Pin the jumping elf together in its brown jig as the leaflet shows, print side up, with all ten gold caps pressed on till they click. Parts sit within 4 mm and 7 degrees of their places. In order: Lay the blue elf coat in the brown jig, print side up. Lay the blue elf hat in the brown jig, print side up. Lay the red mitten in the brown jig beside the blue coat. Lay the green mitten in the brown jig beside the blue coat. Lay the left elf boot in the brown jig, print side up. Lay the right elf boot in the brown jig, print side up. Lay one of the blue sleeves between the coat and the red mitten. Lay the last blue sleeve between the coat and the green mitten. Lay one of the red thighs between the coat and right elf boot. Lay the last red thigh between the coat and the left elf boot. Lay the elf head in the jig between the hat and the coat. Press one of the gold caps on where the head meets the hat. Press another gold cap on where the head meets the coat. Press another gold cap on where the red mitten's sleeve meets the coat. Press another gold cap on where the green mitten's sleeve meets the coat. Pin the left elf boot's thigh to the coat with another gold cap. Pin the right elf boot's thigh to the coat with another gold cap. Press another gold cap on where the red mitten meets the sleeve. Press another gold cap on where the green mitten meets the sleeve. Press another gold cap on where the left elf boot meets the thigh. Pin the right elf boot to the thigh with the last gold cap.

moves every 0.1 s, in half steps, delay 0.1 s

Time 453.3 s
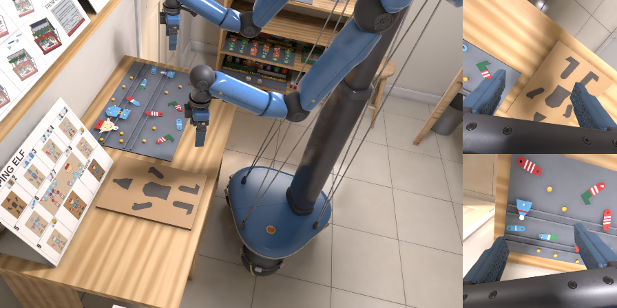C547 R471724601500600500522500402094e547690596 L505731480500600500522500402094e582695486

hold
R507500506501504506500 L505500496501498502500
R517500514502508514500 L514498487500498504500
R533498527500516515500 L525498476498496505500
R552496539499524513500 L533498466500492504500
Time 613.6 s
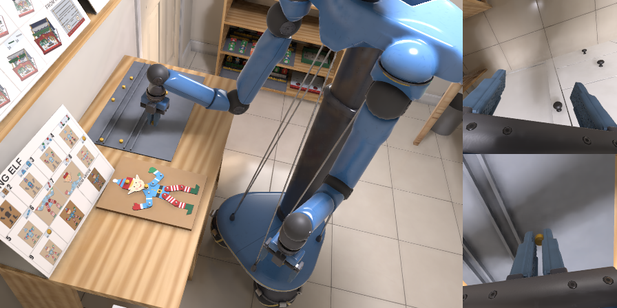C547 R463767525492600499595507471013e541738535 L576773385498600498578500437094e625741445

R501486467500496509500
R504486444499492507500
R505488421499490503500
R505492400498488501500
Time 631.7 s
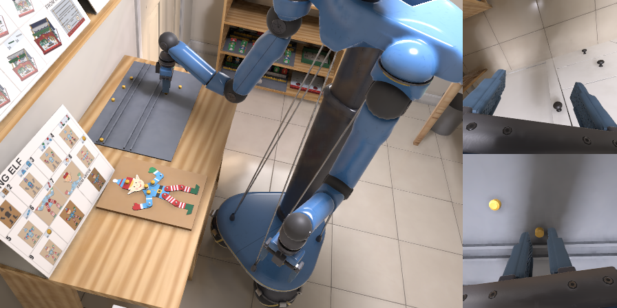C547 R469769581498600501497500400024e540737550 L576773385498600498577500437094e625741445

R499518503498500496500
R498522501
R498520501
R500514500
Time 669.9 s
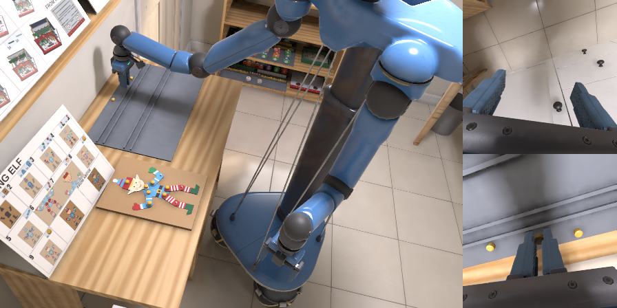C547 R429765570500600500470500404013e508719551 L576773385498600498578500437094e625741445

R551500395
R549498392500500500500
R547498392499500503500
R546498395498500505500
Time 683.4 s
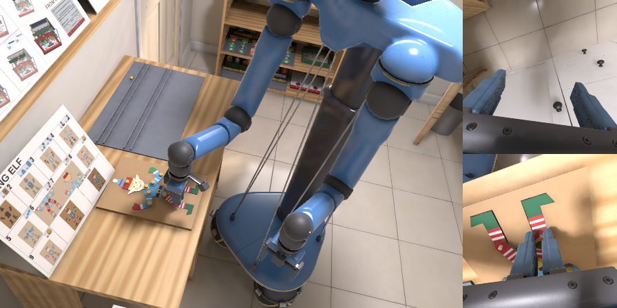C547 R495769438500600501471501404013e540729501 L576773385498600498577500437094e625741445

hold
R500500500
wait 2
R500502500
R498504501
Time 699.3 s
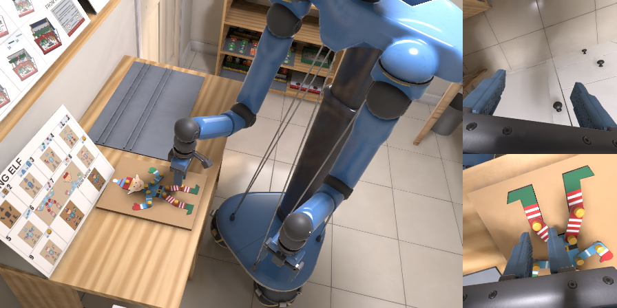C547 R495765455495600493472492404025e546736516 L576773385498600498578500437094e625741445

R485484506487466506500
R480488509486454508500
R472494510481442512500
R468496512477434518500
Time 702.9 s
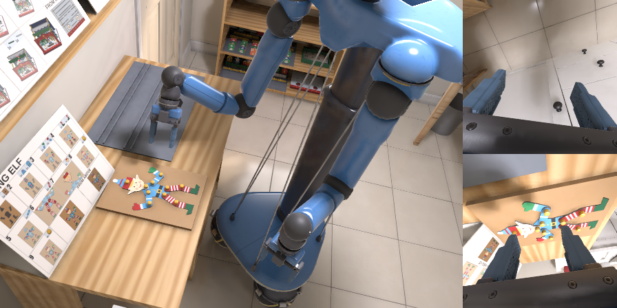C547 R476748480490585448598500482060e547739532 L576773385498600498578500437094e625741445

hold
hold
hold
hold
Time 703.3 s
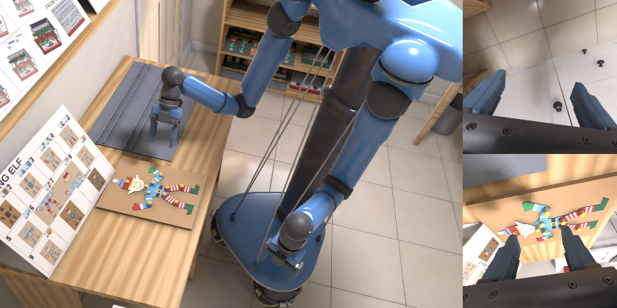C547 R476748480490585448598500482060e547739532 L576773385498600498578500437094e625741445

done
